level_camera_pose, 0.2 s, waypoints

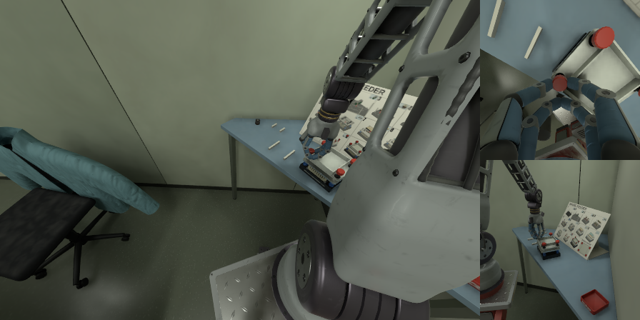R 269 416 432, 0 100 0, 97 0 -24, 18, tips 17 -17 146, 18 17 146, -18 6 145, -18 -3 146. Base. Camera 527, 0 73 69, 100 0 0
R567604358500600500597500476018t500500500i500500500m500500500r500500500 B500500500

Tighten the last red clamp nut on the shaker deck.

R566604358500600500586500449003t501523488i500468483m500470481r500531478
